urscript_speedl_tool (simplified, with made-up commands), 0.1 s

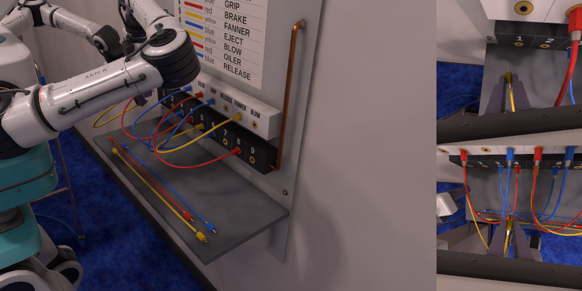R -202 410 954, -6 97 25, 54 24 -81, 14. L -270 545 1171, 24 93 29, 77 0 -64, 14. Camera 687, 0 53 85, 100 -1 0

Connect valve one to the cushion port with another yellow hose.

right: speedl(in_tool([0.129, -0.124, 0.083, 0.22, -0.01, -0.15]), a=5)
right: rq_move(255)
left: speedl(in_tool([0.032, 0.029, 0.015, -0.12, 0.02, 0.28]), a=5)
left: rq_move(255)
